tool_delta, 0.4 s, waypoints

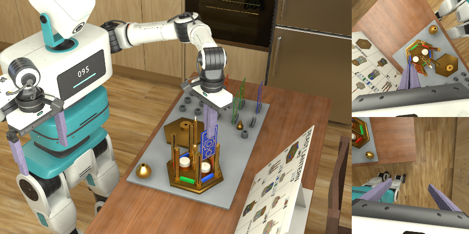R -360 829 917, 0 100 0, -57 0 -82, 128. L 94 889 1083, 0 100 0, -61 0 79, 2. Base. Camera 1997, -1 61 79, 100 1 0

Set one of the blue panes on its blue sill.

R500500500 L500500511500500500501 B500500500
